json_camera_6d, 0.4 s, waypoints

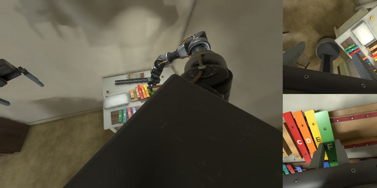R 89 -64 900, -16 56 81, 96 -11 27, 24. L -473 -6 378, 0 54 84, 66 -63 41, 110. Base. Head -49 57. Camera 819, 0 -54 -84
{"right": {"position": [0.089, -0.064, 0.900], "rotation": [-0.240, -0.819, 0.521, 0.957, -0.109, 0.268], "gripper": 0.024}, "left": {"position": [-0.473, -0.006, 0.378], "rotation": [-0.752, -0.555, 0.356, 0.659, -0.633, 0.406], "gripper": 0.110}, "base": [0.000, 0.000, 0.000], "head": [-0.851, 1.001]}

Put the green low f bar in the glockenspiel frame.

{"right": {"position": [0.080, -0.055, 0.922], "rotation": [-0.240, -0.820, 0.519, 0.956, -0.107, 0.273], "gripper": 0.000}, "left": {"position": [-0.473, -0.006, 0.378], "rotation": [-0.752, -0.555, 0.356, 0.659, -0.633, 0.406], "gripper": 0.110}, "base": [0.000, 0.000, 0.000], "head": [-0.849, 1.001]}
